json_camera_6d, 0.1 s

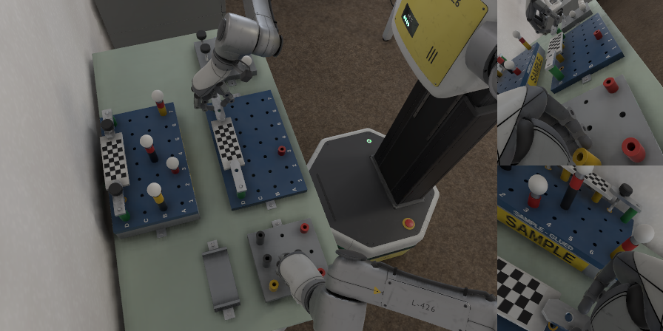R -81 -157 1062, 22 44 87, -95 28 11, 8, tips 17 35 123, 18 69 123, 7 49 68, -11 47 60. L 108 248 879, 0 46 89, 50 77 -40, 21, tips 16 -32 134, 26 -69 135, 7 -69 135, -11 -43 71. Base. Camera 946, 0 -46 -89
{"right": {"position": [-0.081, -0.157, 1.062], "rotation": [0.198, 0.855, -0.479, -0.954, 0.280, 0.105], "gripper": 0.008, "thumb": [0.017, 0.035, 0.123], "index": [0.018, 0.069, 0.123], "middle": [0.007, 0.049, 0.068], "ring": [-0.011, 0.047, 0.060]}, "left": {"position": [0.108, 0.248, 0.879], "rotation": [0.864, -0.449, 0.229, 0.504, 0.767, -0.397], "gripper": 0.021, "thumb": [0.016, -0.032, 0.134], "index": [0.026, -0.069, 0.135], "middle": [0.007, -0.069, 0.135], "ring": [-0.011, -0.043, 0.071]}, "base": [0.000, 0.000, 0.000]}

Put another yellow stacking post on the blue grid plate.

{"right": {"position": [-0.080, -0.156, 1.067], "rotation": [0.198, 0.855, -0.480, -0.954, 0.280, 0.105], "gripper": 0.000, "thumb": [0.016, 0.044, 0.120], "index": [0.019, 0.062, 0.120], "middle": [0.007, 0.049, 0.068], "ring": [-0.011, 0.046, 0.061]}, "left": {"position": [0.108, 0.250, 0.881], "rotation": [0.863, -0.449, 0.231, 0.505, 0.767, -0.397], "gripper": 0.013, "thumb": [0.016, -0.035, 0.134], "index": [0.026, -0.064, 0.135], "middle": [0.007, -0.064, 0.135], "ring": [-0.011, -0.043, 0.071]}, "base": [0.000, 0.000, 0.000]}
